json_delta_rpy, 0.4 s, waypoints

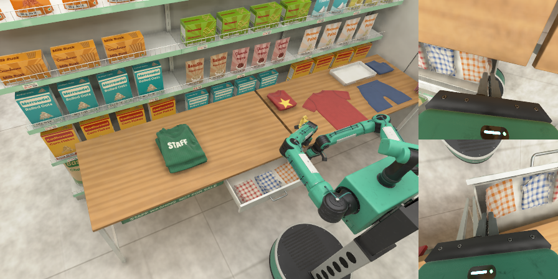R 494 -93 852, 5 20 -98, -1 98 20, 3. L 598 -98 854, -7 20 -98, -2 -98 -20, 5. Base. Camera -139 1034 2359, 56 -30 -77, -43 -90 4

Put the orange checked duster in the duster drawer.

{"right": {"position": {"x": -4.5, "y": -31.4, "z": -41.4}, "rotation": {"roll": 2.1, "pitch": -0.3, "yaw": 0.1}, "grip": 0.00}, "left": {"position": {"x": -3.8, "y": -31.0, "z": -40.9}, "rotation": {"roll": 2.5, "pitch": -0.3, "yaw": -0.3}, "grip": 0.02}}
